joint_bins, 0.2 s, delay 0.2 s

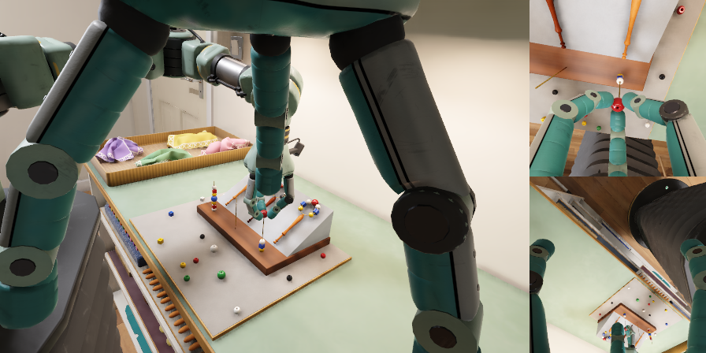R joints 120 42 -78 123 -99 128 97, 330 -171 360, 0 0 -100, -57 82 0, 142, tips 0 -82 147, 71 41 147, -71 41 147. L joints 99 45 -104 107 -117 100 1, 477 234 129, -2 3 -100, 87 -48 -3, 13, tips 0 14 146, 13 -7 146, -12 -7 147. Torso joints 337. Base. Camera 299 -282 448, 29 87 -41, 95 -29 7

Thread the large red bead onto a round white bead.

128 128 128 128 128 128 128 255 128 128 128 128 128 128 128 128 128 125 128 128 128 127 126 129 0 128 128 128 128 128 128 128 128 128 128 128 128 128
